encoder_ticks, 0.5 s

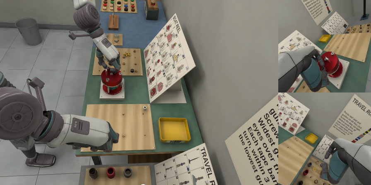R joints 97 82 -104 123 50 -52 56, 572 -404 229, 1 0 -100, 100 -1 1, 10, tips 24 37 133, 26 79 135, 9 55 92. L joints 99 39 -121 115 36 -42 71, 591 34 107, 0 0 -100, -83 56 0, 8, tips 24 -38 133, 26 -78 135, 9 -55 93. Torso joints 559. Base. Camera 643 -603 728, 11 62 -78, 99 -7 8
3154,2985,866,3445,2617,1457,2686,10,24,37,133,26,79,135,9,55,92,3170,2490,670,3352,2453,1575,2853,8,24,-38,133,26,-78,135,9,-55,93,559,0,0,2048

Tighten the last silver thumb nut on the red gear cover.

3155,2986,866,3444,2618,1458,2685,10,24,37,133,26,79,135,9,55,92,3084,2445,767,3378,2416,1217,3212,9,24,-38,134,26,-78,136,9,-54,92,559,0,0,2048
